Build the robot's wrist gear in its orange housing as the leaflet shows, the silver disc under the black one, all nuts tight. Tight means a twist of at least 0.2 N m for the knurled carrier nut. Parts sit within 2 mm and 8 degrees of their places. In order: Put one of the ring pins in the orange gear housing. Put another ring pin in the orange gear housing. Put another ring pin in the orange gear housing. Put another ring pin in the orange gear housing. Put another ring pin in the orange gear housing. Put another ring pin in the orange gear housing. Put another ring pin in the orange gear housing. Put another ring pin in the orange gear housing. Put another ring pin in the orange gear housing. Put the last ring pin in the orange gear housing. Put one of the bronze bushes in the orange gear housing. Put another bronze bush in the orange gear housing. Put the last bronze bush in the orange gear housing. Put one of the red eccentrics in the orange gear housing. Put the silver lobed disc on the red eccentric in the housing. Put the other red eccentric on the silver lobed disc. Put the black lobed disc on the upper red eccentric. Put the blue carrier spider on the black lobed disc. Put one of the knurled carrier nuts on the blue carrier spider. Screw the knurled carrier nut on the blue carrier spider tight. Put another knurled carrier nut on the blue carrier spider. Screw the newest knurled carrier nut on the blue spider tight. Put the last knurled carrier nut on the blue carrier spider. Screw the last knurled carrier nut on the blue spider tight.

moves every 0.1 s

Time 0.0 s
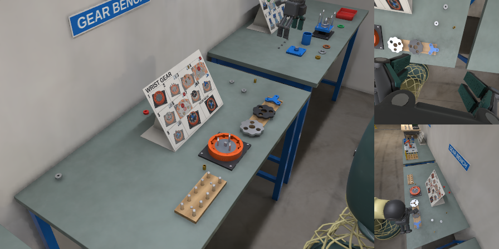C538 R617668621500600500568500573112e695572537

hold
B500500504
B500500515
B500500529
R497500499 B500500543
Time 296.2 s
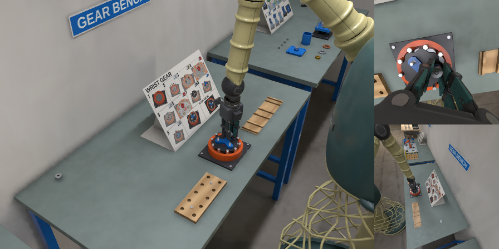C538 R547739533502600501590498544022e569563536

R501500499501533500500
R501500499501533500500
R500500500501532500500
R500500500500532500500
R500500500500533500500
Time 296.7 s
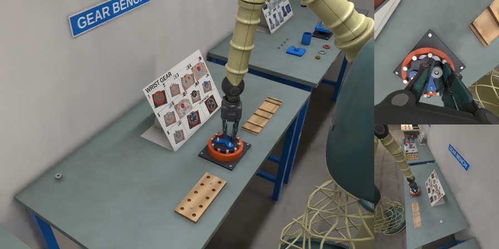C538 R547739533502600500598498483022e568563532

R500500500501533500500
R500500499501533500500
R500500499501532500500
R500500500501532500500
R500500500501532500500
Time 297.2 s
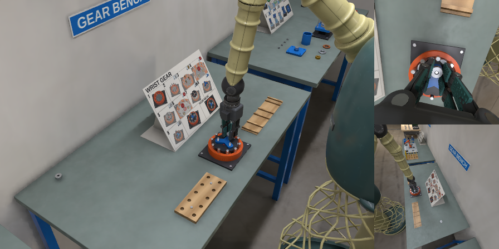C538 R547739533502600500570498428022e568563527

R500500500501533500500
R500500499501533500500
R500500499501533500500
R500500499501533500500
R501500500501533500500
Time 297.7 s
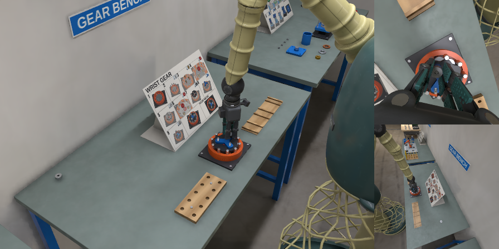C538 R547739533502600499514499401022e567563522

R501500500501534500500
R501500499502535500500
R501500499502534500500
R500499499501522500500
R500499500501508500500
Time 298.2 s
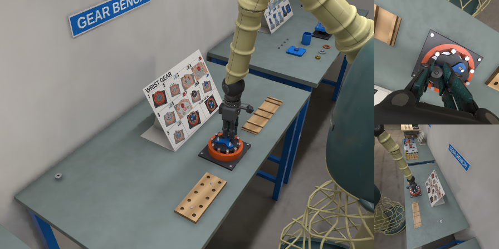C538 R547739533501600499457500410022e567564516

hold
hold
R500500500500500500514
R500500500500500500513
hold
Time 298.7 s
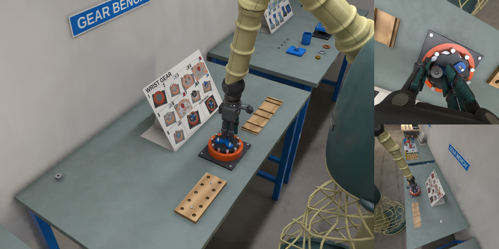C538 R547739533501600499455500411035e566564516

hold
hold
hold
hold
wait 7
R500499499500494500500
